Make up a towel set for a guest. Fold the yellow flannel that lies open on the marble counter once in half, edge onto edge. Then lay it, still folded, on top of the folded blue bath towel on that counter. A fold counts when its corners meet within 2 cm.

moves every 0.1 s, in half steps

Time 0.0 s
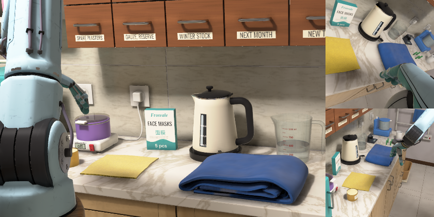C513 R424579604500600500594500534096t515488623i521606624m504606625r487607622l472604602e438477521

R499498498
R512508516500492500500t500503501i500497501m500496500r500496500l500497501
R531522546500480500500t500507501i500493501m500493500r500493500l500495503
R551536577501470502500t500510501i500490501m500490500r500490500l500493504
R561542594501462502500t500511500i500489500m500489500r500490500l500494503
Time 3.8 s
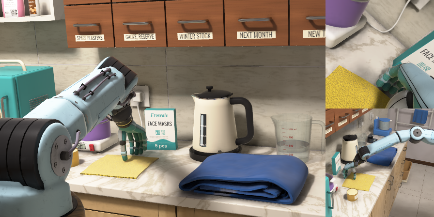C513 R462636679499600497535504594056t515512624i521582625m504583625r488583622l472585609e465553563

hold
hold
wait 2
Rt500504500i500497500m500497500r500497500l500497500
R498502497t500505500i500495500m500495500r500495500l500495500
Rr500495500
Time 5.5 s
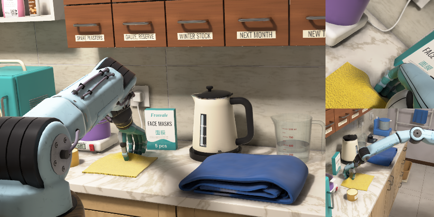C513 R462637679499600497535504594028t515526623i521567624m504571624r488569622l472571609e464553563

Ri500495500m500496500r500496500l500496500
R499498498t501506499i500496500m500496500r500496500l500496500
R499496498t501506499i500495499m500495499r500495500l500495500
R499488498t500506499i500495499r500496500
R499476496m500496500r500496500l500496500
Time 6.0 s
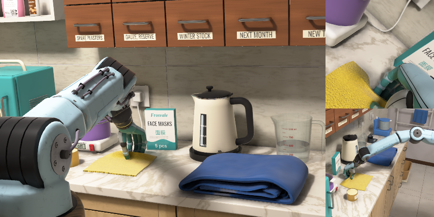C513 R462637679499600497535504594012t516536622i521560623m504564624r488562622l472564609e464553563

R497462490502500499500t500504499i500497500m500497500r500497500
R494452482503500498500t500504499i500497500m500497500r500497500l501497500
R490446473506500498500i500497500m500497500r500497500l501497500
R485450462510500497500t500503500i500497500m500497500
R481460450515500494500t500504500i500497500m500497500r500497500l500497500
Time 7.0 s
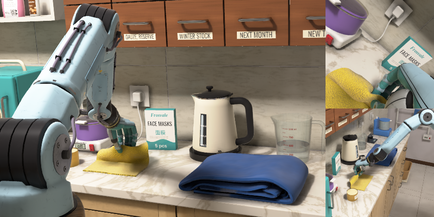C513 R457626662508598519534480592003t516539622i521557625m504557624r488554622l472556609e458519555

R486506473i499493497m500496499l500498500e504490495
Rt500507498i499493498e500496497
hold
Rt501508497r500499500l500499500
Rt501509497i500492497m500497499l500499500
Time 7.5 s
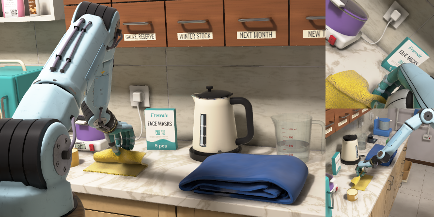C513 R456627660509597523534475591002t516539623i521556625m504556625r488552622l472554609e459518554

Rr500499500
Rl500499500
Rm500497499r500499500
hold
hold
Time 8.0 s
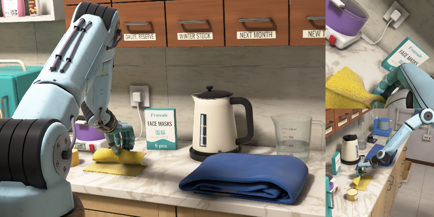C513 R455627660509597523534475591002t516539623i521556625m504555625r488551622l472553609e459518554

R488512474510500497500
R479526454521500492500
R475534449527500490500
R478530464527500490500i499493498
R486520481519500496500t500503499i499498499m500501500r500504500l499504500
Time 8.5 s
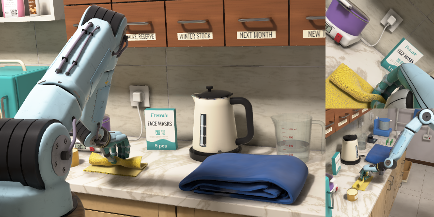C513 R452632653515592537532460586002t516539623i521556625m504555625r488551622l472553609e463521555

R493510490510500497500t500493501i500507500m500509500r499514501l498511501
Rt499486502i500513500m500512500r500517500l499516500
Rt500484501i500513500m500513500r500512500l501515500
Rt500489501r500508499
Rt500496500i500503500m500503500l501505499
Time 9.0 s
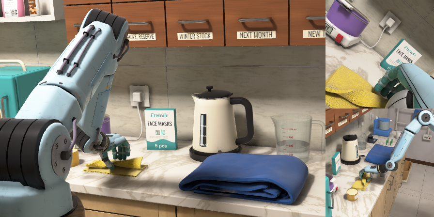C513 R452633653515590540532457585032t515524624i521570625m504570625r487569622l472571610e463523555

hold
R499496496
R496492488
R492488479
R489486471498500501500
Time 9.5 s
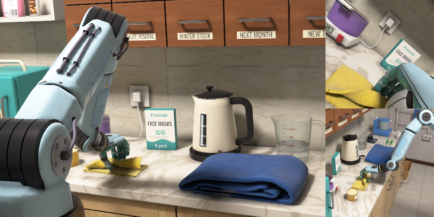C513 R451632651515591540532458585031t515524624i521570625m504570625r487570622l472573609e463522555

R488482467497500502500
R487478465491500504500
R488474467486500505500t500498500i500502500m500502500r500502500l500502500
R491468474478500506500t500494500i500505500m500506500r500506500l500506500
R495462484468500511500t500491500i500509500m500509500r500509500l501507500
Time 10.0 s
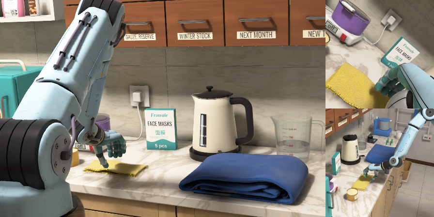C513 R448628644512595530533468589038t515521624i521573625m504573625r487574622l472576609e462514551

R502460503464500512500t500489500i500510500m500511500r500511500l501508500
R509460523462500513500t500489500i500511500m500511500r500511500l501508501e456464487
R512468543467500512500t500488500i500511500m500511500r500511500l500512500e474494502
R514476557472500513500t500488500i500511500m500511500r500511500l500511498e512526513
R513486548480498510500t500489500i500511500m500511500r500511500l500510497
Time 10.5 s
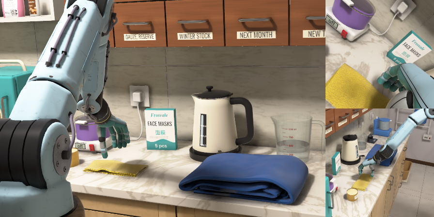C513 R451621651502600505535494593073t515503624i521590625m504590625r487591622l473592608e457509549

hold
R502496506
R499498498498500501500
hold
hold
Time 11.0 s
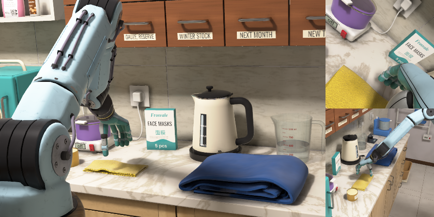C513 R451621653500600502535498594083t515498624i521596625m503596625r487597622l473597606e461512550

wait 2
Rt500497500i501503500m501502500r501490499l500498501
Rt500494500i502507500m502505501r501468491l502477504
Rt500491499i502509499m502508500r502446465l506450491
Ri502506499m502508500r502455449l507445464
Rr502477459l504467451
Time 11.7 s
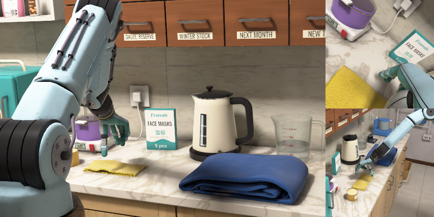C513 R451621653500600502535498594096t515489623i524605624m506605625r489540580l479540587e461512550

Rr501496480l501491465
Rl499503486
Rr500500495l500501495
R502504503497502500500t500503501i500496501m500496500
R505516511494508502500t500506501i500493501m500493500
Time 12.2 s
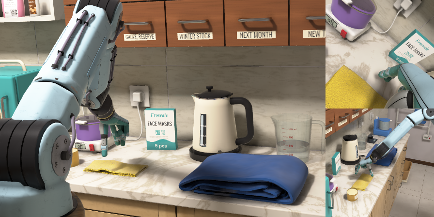C513 R452622653500600501535499594096t515489624i524603625m506604625r490540567l479539560e461512551

R510528517492510503500t500509501m500490500
R511534519491512504500t500506500i500495500m500495500
R510534517492510503500t500505500i500496500m500495500
R508534514494508502500t500504501m500498500
R504532509497506502500t500510501i500495500m500494500r500501498l500501498
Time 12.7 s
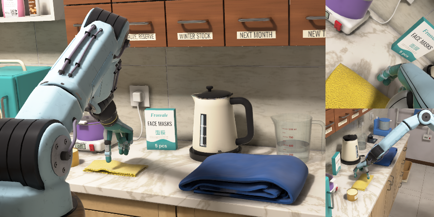C513 R454630657498600495542506590081t515499625i524595626m506595625r490540566l479539560e463522555

R502530503t500501500i500501500m500499500r500501500l501500500
R499528498t500498499i500501500
R499524498i500501500m500502500r500500501l500500501
R499520498
R500516497
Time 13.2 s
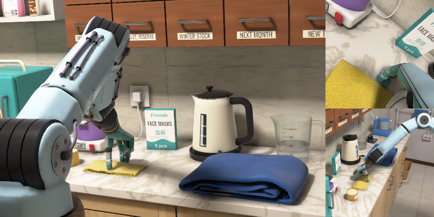C513 R454636657497600494543507590080t515499624i524594626m506594625r490540566l479539559e463527557

R500510497
hold
R499502498
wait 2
Rt500503501m500500501
Rt500506501i500497500m500496501
Rt500509500i500494500m500492500
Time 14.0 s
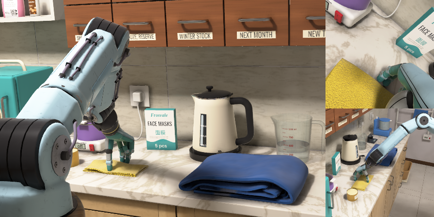C513 R454637657497600495543506590078t515500625i524593626m506593626r490540566l478539560e463528558

Rt500512500i500491500m500489500
Rt500511500i500489500m500488500
Rt500511500i500489500m500489500
Rt500511500i500489500m500489500
Rt501511500i500495500m500495500
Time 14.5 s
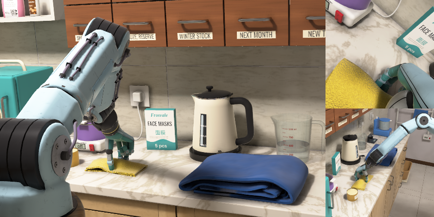C513 R454637657497600494543507590049t514512624i524577626m506576625r490540566l478539560e463528558

Rt501510500i500495500m500495500
Rt501503500
Rt501510499i499493499m500493499r500500497l501500498
Rt502518497i499489498m500490497
Rt502519496i499489498m500490497r500500497l501500497
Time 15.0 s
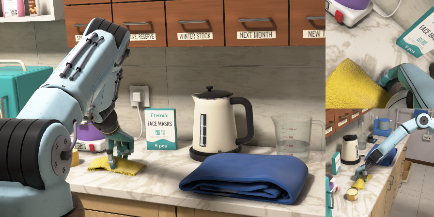C513 R454637657497600494543507590027t515525623i523567624m506566624r490540564l479540558e463528557

Rt501517497i500491499m500491498r500500497
Rt501511497i500493499m500493499r500500497l500500498
R500498497t500509498i500494499m500494499r500500497l500500498
R500494497t501509498i500494499m500493499r500500497l500500498
R500488497t501509498l500501498
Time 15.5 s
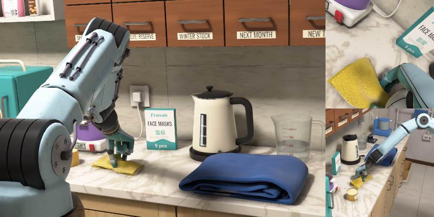C513 R454636657497600494543507590011t516534622i523559624m506560624r490540560l479540554e463528557

R499478498t501510497i499495499m499493498r500501497l500501498
R499470498t501511497i499494499m499492498l500501498
R499464498l500501498
R499462498t501512497i499494499m500492498r500501498
R499460498t501513496i499493498m500491497l500501499
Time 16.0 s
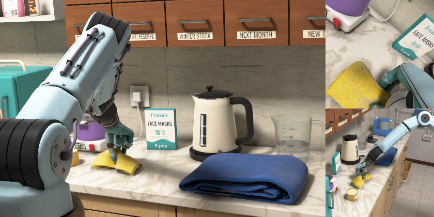C513 R454630657497600494543506590009t516534623i523557624m506559625r490541557l478541552e464525556

R499468498r499501499
Rt501514496i500493498m499491496r499502499
Rm499491496
R499496498i499493498
Rt501515495i499492497m499490496
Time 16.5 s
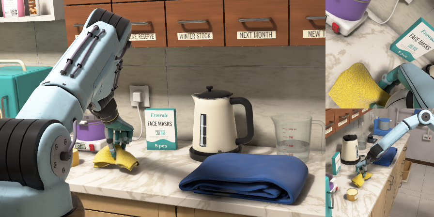C513 R454627657497600494543506590008t516534623i523556625m506558625r490543556l478542551e465523555

hold
hold
Rt502516495m500490496
hold
hold
Ri498492498
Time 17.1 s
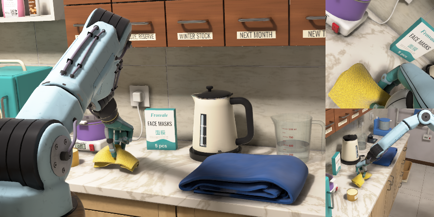C513 R454627657497600494543506590007t515534623i524555624m507556625r490543556l478542551e465523555

hold
Rm499490495
Rt502517494i498492497m499490495
hold
Ri498492497
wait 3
R500492497
R504470495e497480492
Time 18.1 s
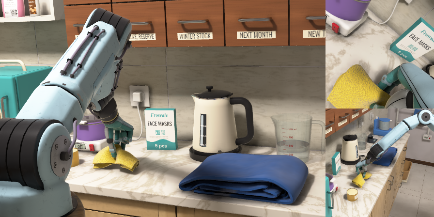C513 R454627657497600494543506590007t515534624i523554625m507556625r490543556l478542551e465523555

R509442491
R516412488
R527394483
R544394473
R562404462
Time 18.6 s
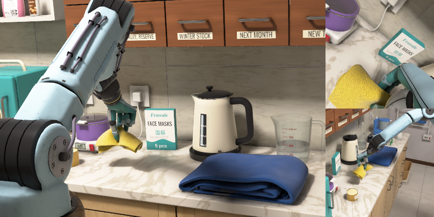C513 R459610655497600495543506590007t515534624i523554625m507556625r490543556l478542551e468512548

R581426451
R593442444e551446441
R604460439
R606472438
R607482437
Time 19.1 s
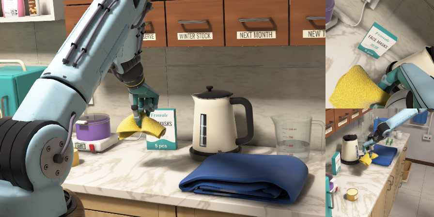C513 R479598643497600495543506590007t515534624i523554625m507556625r490543556l478542551e480501535

R607486437
R609490435
R609492435499502498500
R609494435e550488443
R607494437e550492443
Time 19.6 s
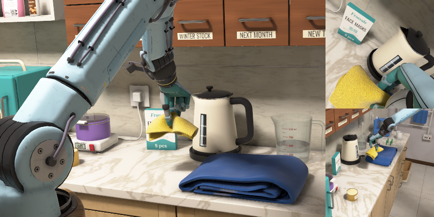C513 R503596629497600494544506590007t515534624i523554625m507556625r490543556l478542551e493497522

R607496437e553498444
R606496438e556502444
R604498439e556506444
R602498440e556512444
R598500444e554516446
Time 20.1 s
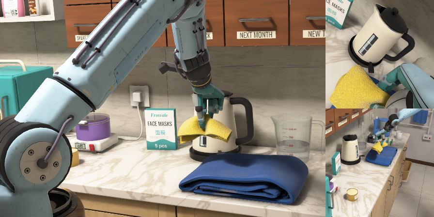C513 R526596615498600494544506590007t515534624i523554625m507556625r490543556l478542551e504497509

R594502446e551518448
R587508449e547522453
R577516453e544524458
R560526464e536526474
R543536474e528524487
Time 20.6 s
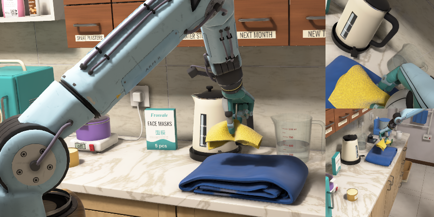C513 R545599605497600494544506590007t515534624i523554625m507556625r490543556l478542551e515502499

R524544485e517522500
R510544493e508518511
R502540499e503516515
R500534503e503516518
R502530506e503516515
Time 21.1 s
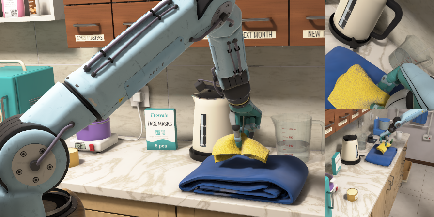C513 R549608603497600494544506589007t515534624i523554625m507556625r490543556l478542551e517506501

R503528508t502518494m499489495e505518516
R501528509e505520516
R503528508e505520516
R504526509e505520516
R504524509i498491497e503518515
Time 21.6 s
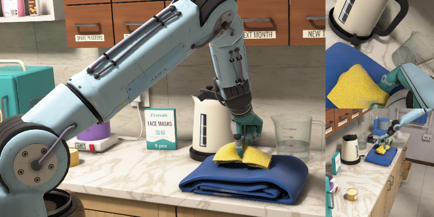C513 R550615605497600494544506589007t515534624i523554625m507556626r490543556l478542551e518511505

R502520506e502514513
R500518503e501510512
Re500506507
hold
R499500498
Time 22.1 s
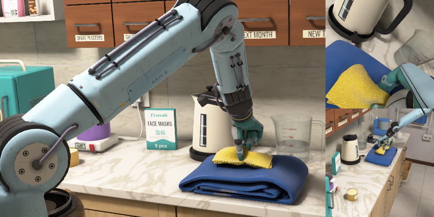C513 R550619606497600494544506589007t515533624i523554625m507556626r490543556l478542551e519513507

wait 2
Rt502514496i499495498m499493497r500500501
Rt501496500i501512501m500510500r500500503l500499501
Rt500476501i501529501m500524501r500499506l501499504
Rt500469500i501533500m500529500r500498506l501498505
Rt500467500i499525499m500523500
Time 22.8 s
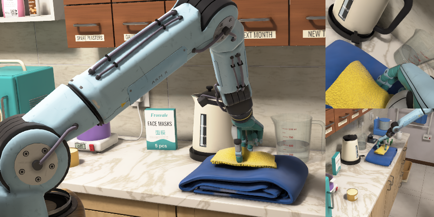C513 R550619606497600494544506589055t515512625i524583626m506580626r490542562l479540555e519513507

Rt500475498i499514499m500516499r500499502
Rt500483497r500500502l500500502
Rt500498499r500500502
R497490500t500506501r500500502l500500502
R497480500t500509502
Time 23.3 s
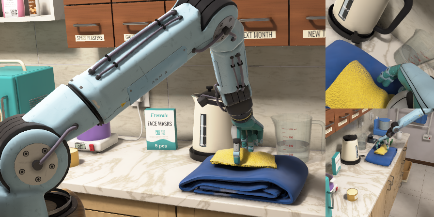C513 R550618606497600494544506589080t515498624i523592626m507592626r490541565l478540558e519513507

R499464498r500499501
R499448498r500499501l501500501
R498434494
R497424485e494464468
R499422471l500499501e491456457
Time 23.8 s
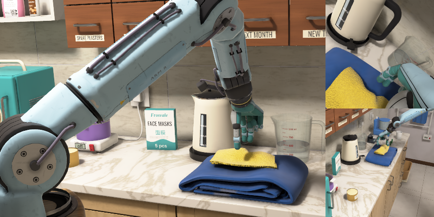C513 R550606605498600494544506589076t515501624i523592626m507592626r490540566l479540559e518508502

R495426456e490452448
R496428444e487448438
R494428435e487448431
R495430432e485450429
R494438435e486456433
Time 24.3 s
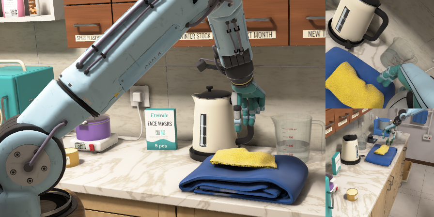C513 R549591592498600494544506589076t515502624i523592626m507592626r490540566l479539560e515497489

R496454451e488468447
R497474472e494484472
hold
hold
hold
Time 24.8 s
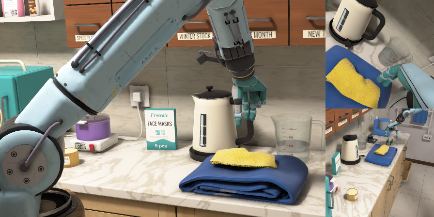C513 R549587587498600494544506589076t515502624i523592626m507592626r490540566l479539560e513493482

hold
hold
hold
hold
hold
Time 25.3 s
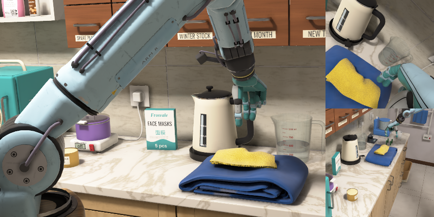C513 R549587587497600494544506589076t515502624i523592626m507592626r490540566l479539560e513493482

done
